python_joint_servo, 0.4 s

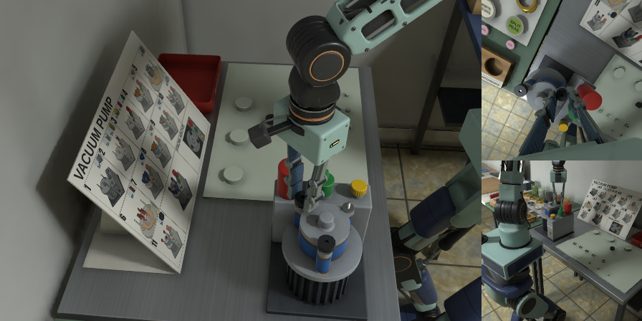R joints -26 18 -15 106 5 56 -26, 468 103 211, 0 0 -100, 57 -82 0, 25. Torso joints 350. Base. Camera 602 641 873, -4 -68 -73, -100 9 -2
arm.servo_j([-0.452, 0.316, -0.262, 1.857, 0.095, 0.982, -0.454])
arm.gripper.move(0.025)
torso.move(0.350)
base.move(0.000, 0.000, 0.000)

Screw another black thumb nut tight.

arm.servo_j([-0.551, 0.330, -0.378, 1.855, 0.143, 0.986, 0.258])
arm.gripper.move(0.000)
